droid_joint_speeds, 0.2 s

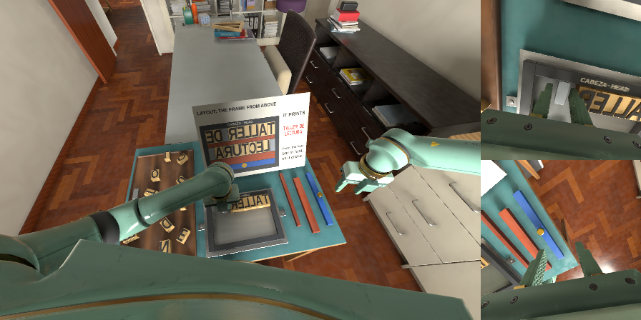R joints 94 55 -123 108 -120 69 -143, 404 -299 130, 0 0 -100, 0 -100 0, 50. L joints 24 22 -57 103 68 -118 115, 329 101 28, 0 1 -100, 30 -96 -1, 28. Torso joints 409. Base. Camera 114 10 654, 56 8 -83, 13 -99 0

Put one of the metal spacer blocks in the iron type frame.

[0.00, 0.00, 0.00, 0.01, -0.01, 0.00, 0.01, 0.55, 0.00, 0.00, 0.00, 0.00, -0.01, 0.01, -0.01, 0.71, 0.000, 0.000, 0.000, 0.00]
